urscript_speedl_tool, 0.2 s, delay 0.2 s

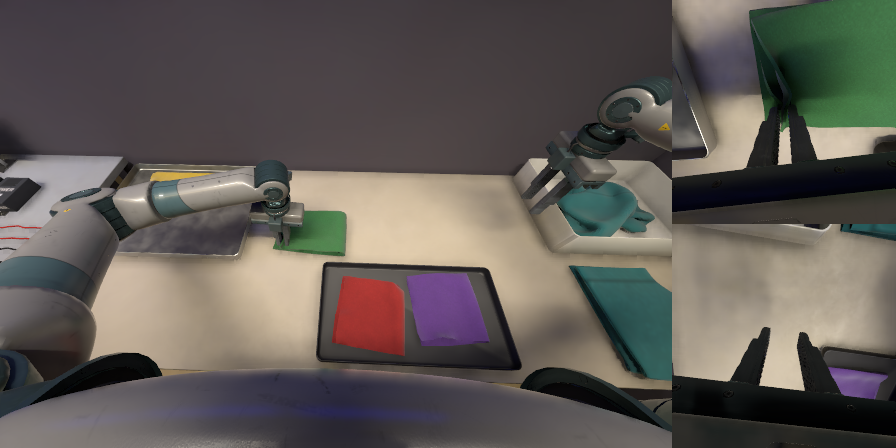R 506 479 396, 0 100 0, -4 0 -100, 39. L -162 632 372, -9 100 1, 100 9 -3, 13. Base. Camera 660, 0 82 57, 100 0 0

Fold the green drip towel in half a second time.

speedl(in_tool([0.000, 0.000, 0.000, 0.00, 0.00, 0.00]), a=5) # right
rq_move(178) # right
speedl(in_tool([-0.003, 0.013, 0.001, 0.00, 0.00, 0.00]), a=5) # left
rq_move(243) # left
set_base([0.000, 0.000, 0.00])
